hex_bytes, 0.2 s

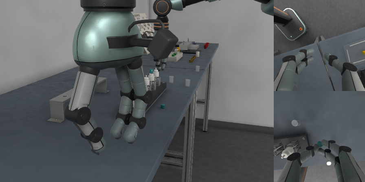R 96 235 1159, 0 100 1, 39 -1 92, 0, tips 0 -9 144, 12 13 147, -12 2 144. L -31 151 326, 0 100 0, -64 0 -77, 26, tips 0 22 146, 12 -21 146, -12 -21 147. Base. Camera 1164, 0 28 96, 100 0 0

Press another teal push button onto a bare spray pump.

78D5F46C3800800800FFE800800800800800800800800800800800800800800800CB1800800800800800800800800800800800800
